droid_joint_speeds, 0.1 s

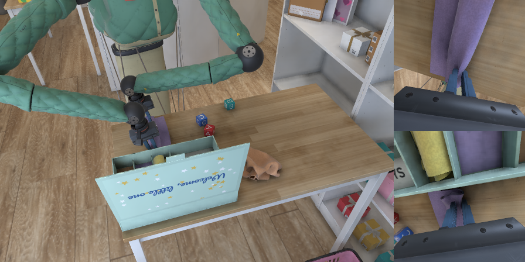R joints 72 51 -110 119 -118 55 85, 571 -167 21, 3 21 -98, -15 -96 -21, 14. L joints 64 9 -110 116 59 -93 105, 393 -130 21, 3 19 -98, -15 -97 -19, 11. Torso joints 837. Base. Camera 1492 -336 962, -67 28 -68, 42 91 -4

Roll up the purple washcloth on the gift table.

[0.10, -0.07, -0.09, 0.03, -0.06, 0.02, 0.13, 0.94, 0.08, 0.03, -0.04, 0.03, 0.10, 0.01, 0.00, 0.95, -0.003, 0.000, 0.000, 0.00]
